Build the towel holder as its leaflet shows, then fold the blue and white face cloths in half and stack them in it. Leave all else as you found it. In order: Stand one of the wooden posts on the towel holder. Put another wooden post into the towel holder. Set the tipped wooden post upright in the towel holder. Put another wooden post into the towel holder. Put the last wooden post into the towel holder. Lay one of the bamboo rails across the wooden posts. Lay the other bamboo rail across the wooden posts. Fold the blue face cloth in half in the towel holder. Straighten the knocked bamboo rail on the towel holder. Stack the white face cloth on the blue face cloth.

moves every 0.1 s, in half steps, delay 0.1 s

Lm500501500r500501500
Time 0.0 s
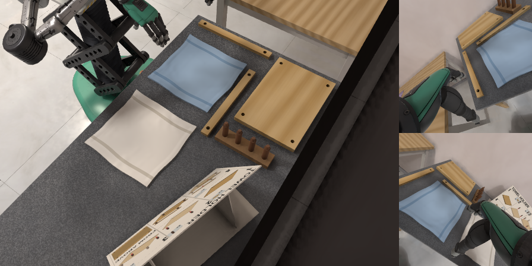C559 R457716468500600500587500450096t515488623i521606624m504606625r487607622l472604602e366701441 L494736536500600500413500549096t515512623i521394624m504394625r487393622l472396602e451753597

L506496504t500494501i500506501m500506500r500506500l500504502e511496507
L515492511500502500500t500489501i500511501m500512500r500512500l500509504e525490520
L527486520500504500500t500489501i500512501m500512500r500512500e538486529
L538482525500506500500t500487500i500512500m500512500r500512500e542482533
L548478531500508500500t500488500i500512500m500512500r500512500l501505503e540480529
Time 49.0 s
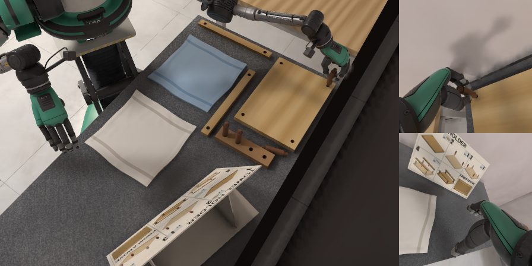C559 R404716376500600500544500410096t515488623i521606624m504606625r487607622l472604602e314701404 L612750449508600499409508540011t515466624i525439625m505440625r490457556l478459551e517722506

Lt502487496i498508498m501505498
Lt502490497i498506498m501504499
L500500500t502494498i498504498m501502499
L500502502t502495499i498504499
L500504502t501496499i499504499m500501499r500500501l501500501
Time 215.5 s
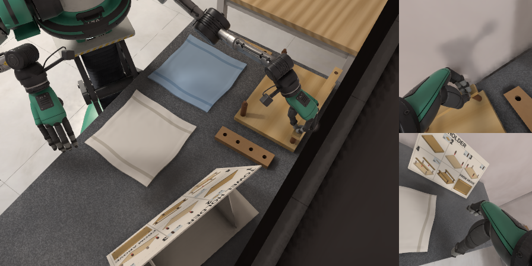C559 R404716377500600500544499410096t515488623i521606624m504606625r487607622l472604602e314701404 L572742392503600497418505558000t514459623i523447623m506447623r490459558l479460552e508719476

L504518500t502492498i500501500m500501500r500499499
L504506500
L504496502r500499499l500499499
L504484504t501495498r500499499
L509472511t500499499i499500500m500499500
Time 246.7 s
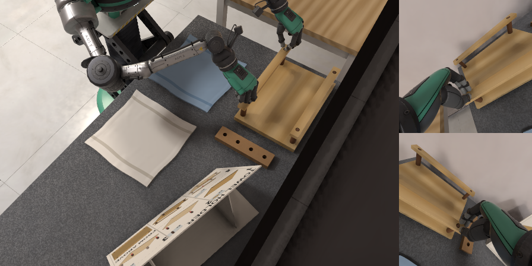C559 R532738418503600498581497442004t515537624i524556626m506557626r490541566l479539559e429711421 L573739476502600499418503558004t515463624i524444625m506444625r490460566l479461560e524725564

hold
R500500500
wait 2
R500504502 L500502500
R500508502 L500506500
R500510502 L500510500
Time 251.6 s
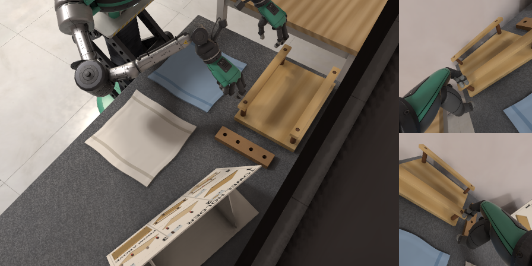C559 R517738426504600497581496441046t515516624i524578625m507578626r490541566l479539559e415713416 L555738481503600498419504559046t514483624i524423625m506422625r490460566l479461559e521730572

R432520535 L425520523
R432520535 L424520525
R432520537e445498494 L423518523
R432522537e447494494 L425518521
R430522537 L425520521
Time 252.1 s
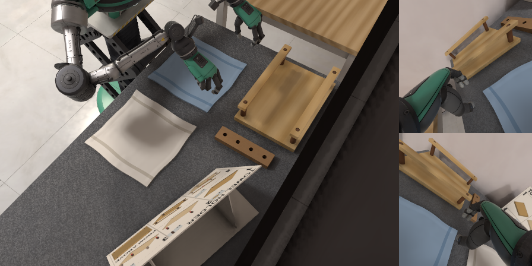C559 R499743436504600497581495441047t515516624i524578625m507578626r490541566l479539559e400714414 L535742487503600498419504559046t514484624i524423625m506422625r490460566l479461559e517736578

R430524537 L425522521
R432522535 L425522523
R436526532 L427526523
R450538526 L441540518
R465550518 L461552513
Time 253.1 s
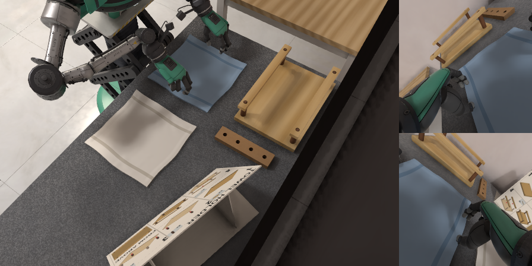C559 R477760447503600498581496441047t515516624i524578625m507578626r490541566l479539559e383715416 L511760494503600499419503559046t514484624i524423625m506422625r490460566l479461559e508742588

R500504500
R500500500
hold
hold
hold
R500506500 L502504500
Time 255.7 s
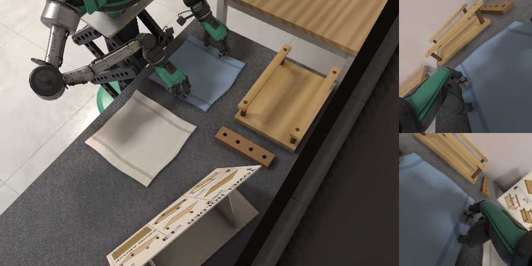C559 R477765447503600498581496441034t515521625i524569626m507570626r490541566l479539559e383716417 L512765494503600499419503559039t514483625i524429625m506428625r490460566l479461559e507743590

Rt500506500i500494500m500494500 Li500505500m500504500
Rt500506500i500494500m500493500 Lt500493500i500505500m500505500
Rt500507499i500494499m500493499 Lt500498499i500505500m500505500
Rt500508499i500494499m500493499 Li500506500m500505500
Rt500508499i500494500m500493499 L502504500500500500500i500506500m500505500
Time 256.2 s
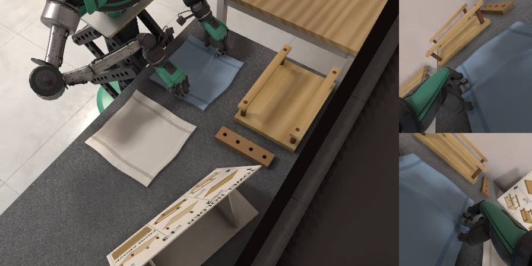C559 R477765447503600498581496441021t515525625i524561625m507561626r490541566l479539559e383716417 L512765494503600499419503559031t514482625i524436626m507434625r490460566l479461559e507743590

Rm500494500 Li500506500m500505500
Rt500506500i500495500m500494500 L500502500i500507499m500505500
Rt500507500i500494500m500494500 Li499508499m500505500
Rt500507500i500494500m499493499 Li499508499m500506500
Rt501508499i499494499m499493499 Li499506500m500506500
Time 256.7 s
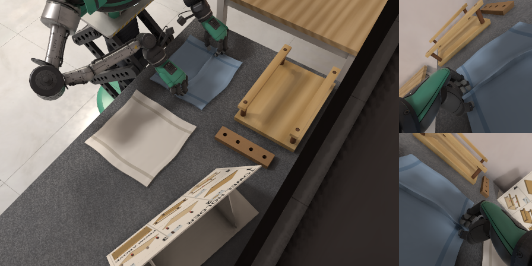C559 R478765447503600498581496441008t514532625i524554626m507554626r490541566l479539559e383716417 L512765494503600499419503559025t515482624i524443626m507440626r490460566l479461559e507743590

Rt500508499i499493498m499493498 Li500507499m500506499
Rm500496498 Li500507499m499507499
Rt501505499i499498500m500496498 Li500507498m499507499
Rt501510497i498496499m499493497r500500498l500500499 Lm500506500
Rt501514496i498494498m499491496r500500497l500500497 Lm500506499
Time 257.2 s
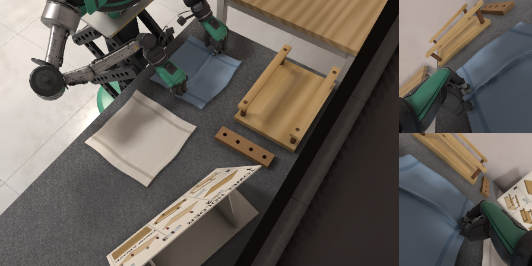C559 R478765447503600498581496441002t515534625i524550626m507552627r490541566l479539559e383716417 L512765494503600498419503559017t514481624i525451625m506448626r490460566l479461559e507743590

Lt501494500i499501500m500502499
Rr500500497 Lt501489499i498503499m499504497r500500498l500500499
Ri498494498r500500497l501500498 Lt501485498i498505498m499505497r500500497l500500497
Rl501501498 Lt501486498i498506498m499506498
R500504500t501514496r500500497l501501498 Lr500500497
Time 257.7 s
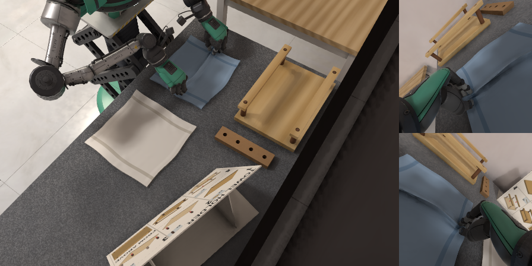C559 R478765447503600498581496441000t515535625i524549625m507551627r490541562l479540556e383716417 L512765494503600499419503559005t515473623i523454624m506453624r490460564l479461558e507743590

Rr500500497l500500498 Lt500492499m500504499r500500497l501499498
Rl500500498 Lt500491498m500505498l501499498
Rr500501497l500500498 Lr500500497l501499498
Rl500501498 Ll500500498
Lt500491498r500499497l500500498
Rr499501499 Ll500500498
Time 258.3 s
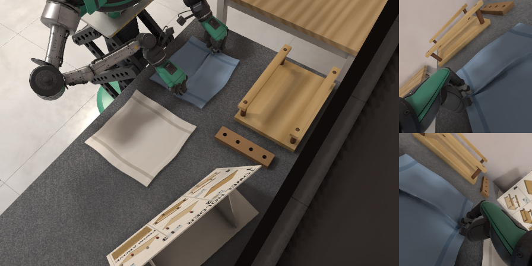C559 R478765447503600498581496441000t515535625i524549625m507551627r490541557l479541552e383716417 L512765494502600499419503559002t516471624i523454624m506454625r490460559l479460554e507743590

R500498500r499501499l500501499 L502500500r500499498l500499498
R502494500 L502494500
R504486498r500501499 L504486498r499499499
R504480496 L504480498l500499499
R504474496 L504474498t500491498r499499499
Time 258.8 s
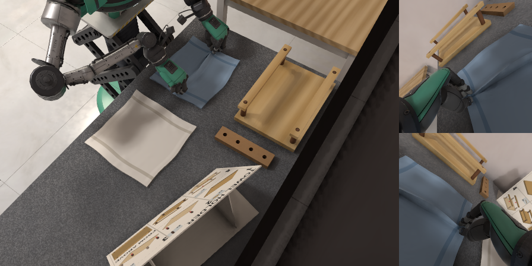C559 R478762446503600498581496441000t515535625i524549625m507551627r490543556l478542551e383716417 L512763493503600499419503559002t516471624i523454624m506454625r490458557l478459552e508743589

R506470496 L506470498r500499499
R508464495 L508464495r500498499
R510460493e511484491 L510462493
R510458495 L510458493
R512454493 L512454495
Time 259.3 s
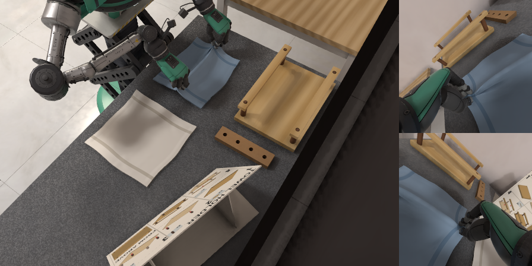C559 R480753445503600498581496441000t515535625i524549625m507551627r490543556l478542551e386713415 L514753492503600499419503559001t516471624i523454624m506454625r490457556l478458551e510741584

R514452493 L514452495
R515452491 L516450493
R515452489500498500500 L515452491
R515450489 L515452491e520482471
R517450489 L518454493
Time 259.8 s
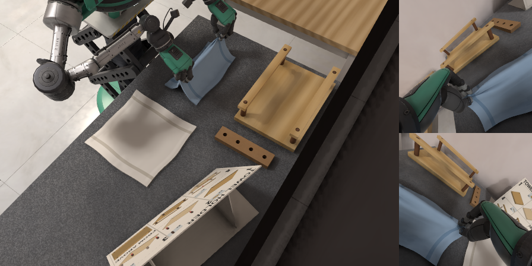C559 R484741443503600498581496442000t515535625i524549625m507551627r490543556l478542551e391711413 L518741490502600499419503559001t516471624i523454624m506454625r490457556l478458551e514738576

R519452491 L520454493500498500500
R522456492 L524456492
R526456492 L527456490
R532460492 L534460492
R535462492 L536464494e523470490
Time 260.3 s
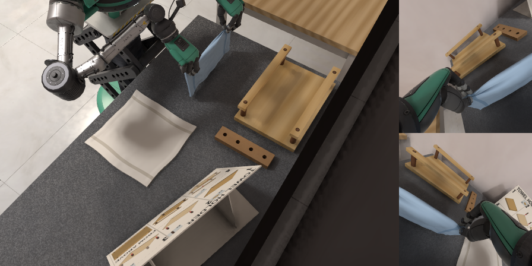C559 R490729441503600498581496442000t515535625i524549625m507551627r490543556l478542551e400709413 L525730488502600499419503558001t516471624i523454624m506454625r490457556l478458551e519734569

R538464493 L538466493e530460500
R538466495 L537466491e532454504
R538466493 L537466491e528454504
R537466491500500500500 L537466491e526454506
R537466489 L537466491e524454506
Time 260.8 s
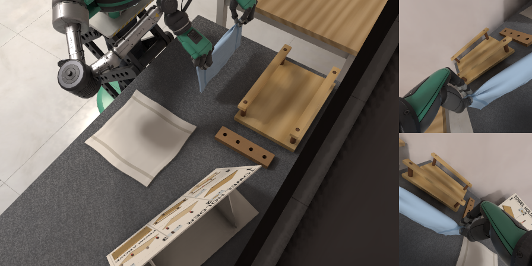C559 R500720439503600498581497442000t515535625i524549625m507551627r490543556l478542551e412707414 L535721486502600499419503558001t516471624i523454624m506454625r490457556l478458551e526722570

R535468490 L537470491e518462503
R537470489 L539472491
R541474489 L541472491
R543480487 L541476491
R545484487 L541480489
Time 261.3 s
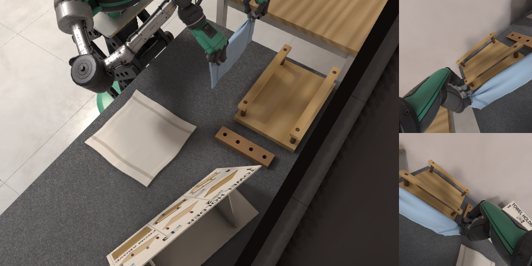C559 R511713436502600498581497442000t515535625i524549625m507551627r490543556l478542551e422704416 L545714484502600499419502558001t516471624i523454624m506454625r490457556l478458551e529715568

R541488489 L541486489
R537490489 L539488489
R533490490 L533490490
R531492490 L530490492
R526496492e516488505 L526494494
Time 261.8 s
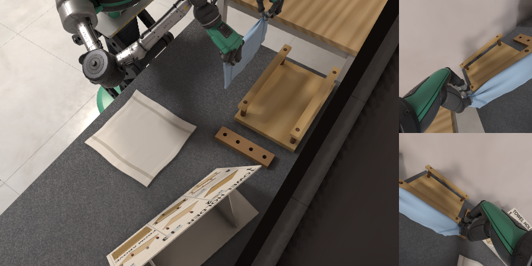C559 R521711433502600498581497442000t515535625i524549625m507551627r490543556l478542551e429701418 L555711481502600499419502558001t516471624i523454624m506454625r490457556l478458551e530712566

R522496494 L522496494
R516494495 L518496497
R512496495 L512494497
L506496498
R502498500
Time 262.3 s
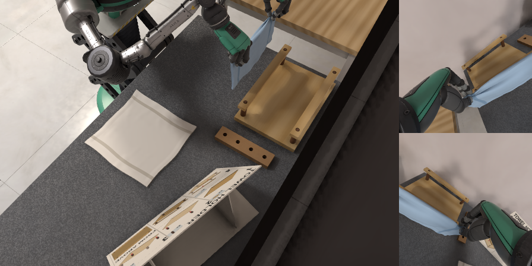C559 R525710432503600498581497442000t515535625i524549625m507551627r490543556l478542551e432700419 L559710480502600499419503558001t516471624i523454624m506454625r490457556l478458551e531711565

L500500500
hold
hold
hold
hold
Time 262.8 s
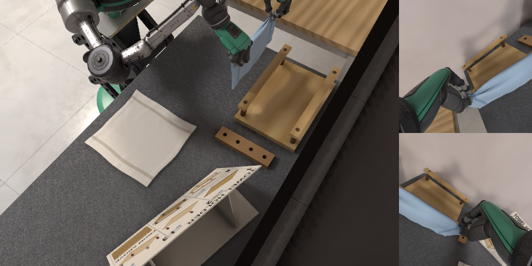C559 R525710432503600498581497442000t515535625i524549625m507551627r490543556l478542551e432700419 L559710480502600499419503558001t516471624i523454624m506454625r490457556l478458551e531711565

hold
hold
hold
hold
hold
R502498498 L504496498
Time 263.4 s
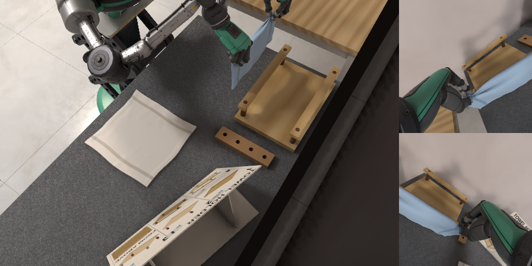C559 R525710432503600498581497442000t515535625i524549625m507551627r490543556l478542551e432700419 L559710480502600499419503558001t516471624i523454624m506454625r490457556l478458551e531711565

R506496494 L508494495
R509492491 L509492491
R511490491 L511492489
R513490487 L513490487
R515490485 L517488485
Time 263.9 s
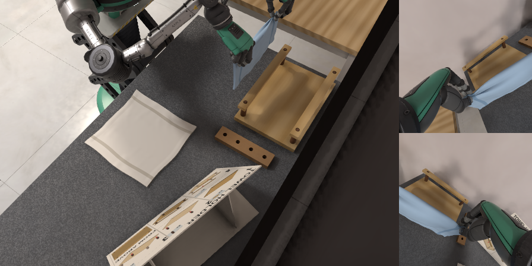C559 R527708430503600498581497442000t515535625i524549625m507551627r490543556l478542551e433698420 L561709478502600499419503558001t516471624i523454624m506454625r490457556l478458551e531709562

R519488483 L519488483
R521488483 L519488481
R525490480 L523492480
R527494480 L525494480
R529496480 L529496480
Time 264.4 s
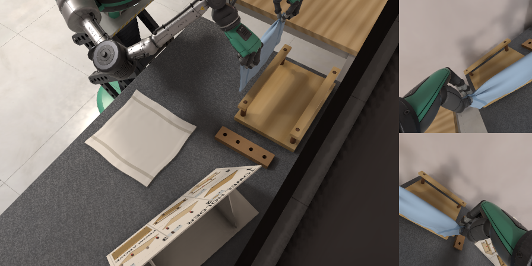C559 R533706426503600498581497442000t514535625i524549625m507551627r490543556l478542551e438696422 L567706473502600499419502558001t515471624i523454624m506454625r490457556l478458551e531705557

R529498478 L529498478
R529500478 L529498478
R529500478 L529498480
R527498480 L529498482
R525500480 L527502482
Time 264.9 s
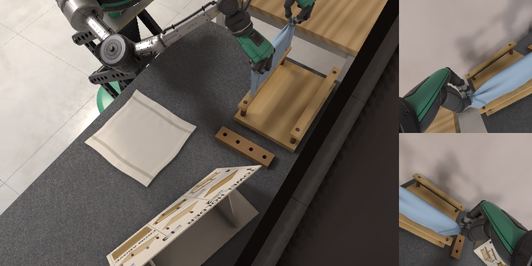C559 R541706420502600498581497442000t515535625i524549625m507551627r490543556l478542551e443693425 L574706467502600499419502558001t515471624i523454624m506454625r490457556l478458551e530701551

R523510484 L523512484
R519522487 L521520487
R511530491 L513528491
R506534494 L506532496
R500534498 L500534500
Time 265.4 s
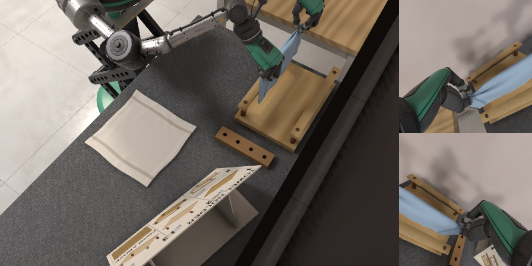C559 R546711416503600498581497442000t515535625i524549625m507551627r490543556l478542551e445695427 L580711464502600499419502558001t515471624i523454624m506454625r490457556l478458551e529702549

R498534500 L498536502
R496536502e487516493 L496536504
R494534502e485514491 L494536504e501518518
R492532505 L492530505
R492528505 L492528505
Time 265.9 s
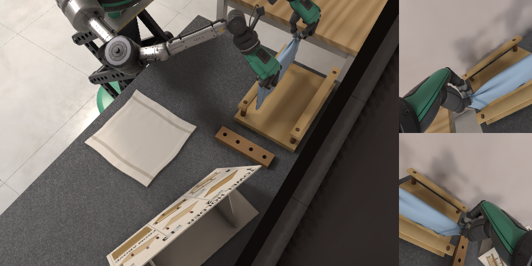C559 R545720417503600498581497442000t515535625i524549625m507551627r490543556l478542551e442699426 L579720464503600499419503558001t516471624i523454624m506454625r490457556l478458551e529707552

R494522504 L492524505
R494520504 L496522504
R496516502 L498518504
R496516502 L498516502
R496514502 L498514502
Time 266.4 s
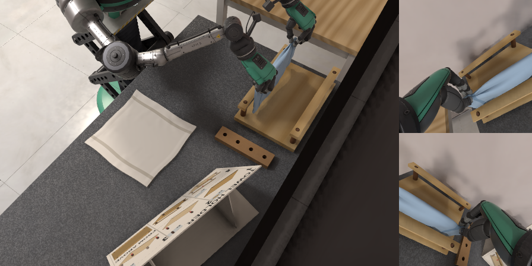C559 R544725418503600498581496442000t515535625i524549625m507551627r490543556l478542551e440702425 L578726465502600499419503558001t516471624i523454624m506454625r490457556l478458551e529710554

R496510500 L498510500
R498504500 L498504500
hold
hold
R500498500
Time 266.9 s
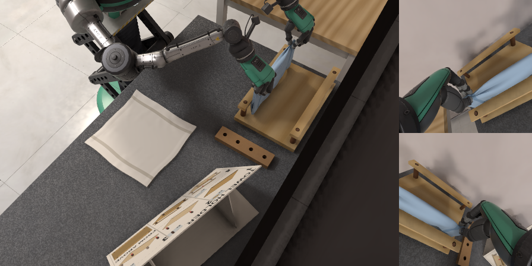C559 R543728418503600498581497442000t515535625i524549625m507551627r490543556l478542551e440703425 L577728465502600499419503558001t515471624i523454624m506454625r490457556l478458551e528712555

hold
hold
hold
hold
hold
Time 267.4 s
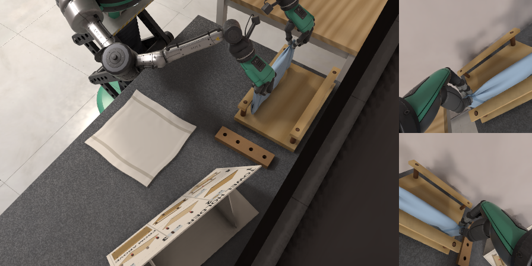C559 R543728418503600498581497442000t515535625i524549625m507551627r490543556l478542551e440703425 L577728465502600499419503558001t515471624i523454624m506454625r490457556l478458551e528712555

hold
hold
R502504500 L502504500
R504510498 L504510498
R508516495 L506516494
R510516493 L509518491
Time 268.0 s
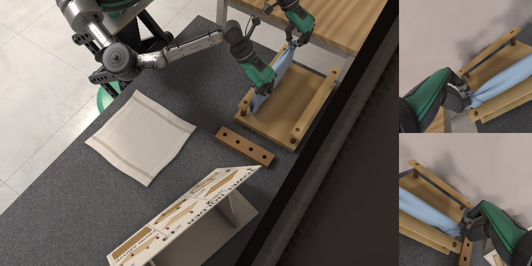C559 R544729417503600498581497442000t515535625i524549625m507551627r490543556l478542551e440704426 L578729465502600499419503558001t515471624i523454624m506454625r490457556l478458551e528712554

R513516491 L513516491
R515516489498500498500 L515514491498500498500
R517514489 L517512489
R515512487498500498500 L517512487498500498500
R517512487498500496500 L517512487498500496500
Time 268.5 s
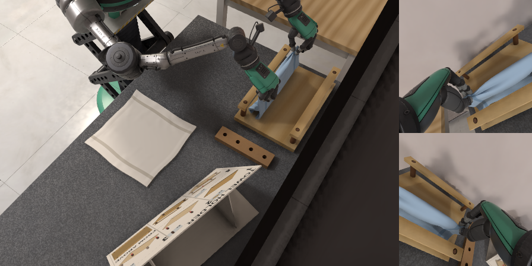C559 R548733415503600497581496442000t514535625i524549625m507551627r490543556l478542551e443704428 L582734462503600498419504558001t515471624i523454624m506454625r490457556l478458551e527712551

R515512489498500496500 L517514487
R515514489498500496500 L517514487498500496500
R517514487498500496500 L517512487498500496500
R517516487498500496500 L515516489498500496500
R515514487498500496500 L515516491498500496500
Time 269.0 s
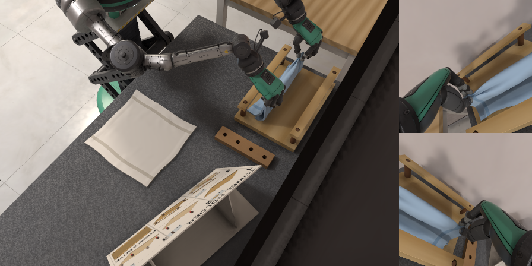C559 R553737411506600496581492442000t515535625i524549625m507551627r490543556l478542551e445705430 L587737459506600497419507558001t515471624i523454624m506454625r490457556l478458551e526712548

R513516489498500496500 L513516491496500496500
R513518491496500496500 L513516491496500496500
R513518491496500496500 L513518491498500496500
R511518489498500496500 L513520491498500496500
R511518489498500496500 L513520491498500496500
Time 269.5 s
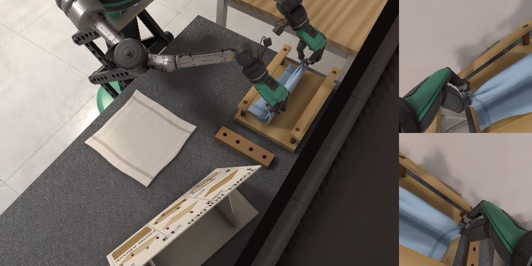C559 R556742408509599493581489442000t515535625i524549625m507551627r490543556l478542551e447706432 L590742456509599494419510558001t516471624i523454624m506454625r490457556l478458551e525712546

R513520491498500496500 L514520493498500496500
R514520493498500496500 L514518493498500496500
R511520491498500496500 L512520493498500496500
R509520491496500496500 L511520491498500496500
R509522491496500496500 L511522491498500496500
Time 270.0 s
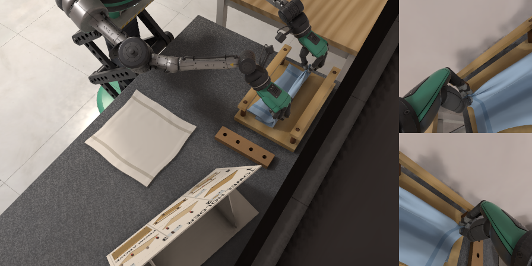C559 R560747406512599492581485443000t515535625i524549625m507551627r490543556l478542551e450707435 L594747454511599492420514558001t516470624i523454624m506454625r490457556l478458551e524713543

R509522491498500496500 L511522491496500496500
R511522491498500496500 L509522491496500496500
R510522493498500496500 L510520493498500494500
R508520493496500496500 L508520493498500494500
R508518493 L508518495
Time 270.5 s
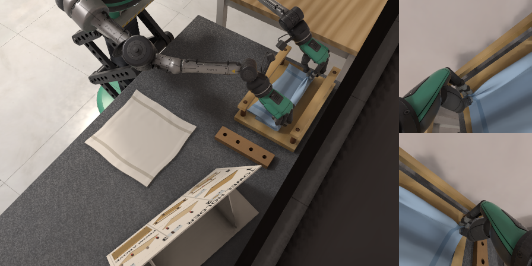C559 R563753404515598490580482443000t515535625i524549625m507551627r490543556l478542551e452708438 L597753451515598490420518557001t516470624i523454624m506454625r490457556l478458551e522713540

R506514496498500496500 L506516496498500498500
R506510496 L506510496498500498500
R504510496 L504510498
hold
Lt500491498
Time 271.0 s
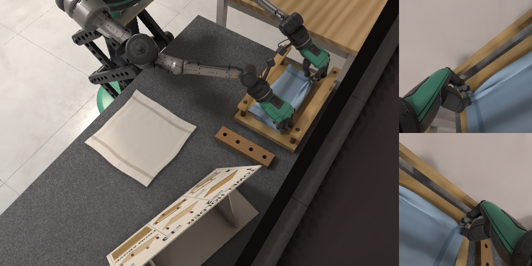C559 R564756403517598488580479443000t515535625i524549625m507551627r490543556l478542551e454708441 L598757450516598489420520557001t516470624i523454624m506454625r490457556l478458551e521713538

hold
hold
R500500500t501512496i499496498m499493496r500500501l500500501
R502500498t501504498i500504501m499502498r500499502l500500503
Rt501496499i500509500m500511499r500498505l501498506
R502498500t500492500i500515500m499514499r500498508l501497507
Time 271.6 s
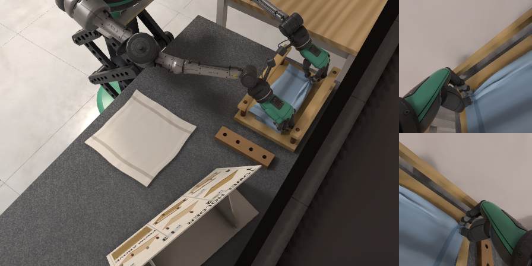C559 R565756402517598488580479443004t515535624i524553626m506555626r490542558l478541554e454708441 L598757450516598489420520557001t516470624i524454624m506454625r490457556l478458551e521713539

R500496500498500498500t500491500i499516499m500513499r500499507l500499503
R500490500498500496500t500495500i500510500m500507500l500500502
R500488500498500494500i500503500m500504500r500500502l500500502
R500486500496500494500i500499500m500503500l500500502
R498488504496500494500m500503500r500500501
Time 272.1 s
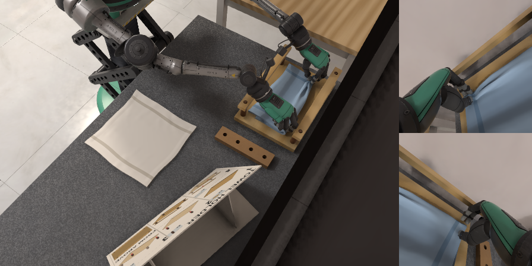C559 R565754402520597486579475444024t515528624i524567626m506566625r490540566l478540559e452709439 L598757450516598489420520557001t516470624i524454624m506454625r490457556l478458551e521713539

R496488504496500494500l501499501
R494490506498500496500m500500501e485502483
R494492504498500496500m500498500e485500483
R494492504498500496500m500498500e487502487
R496494504498500496500
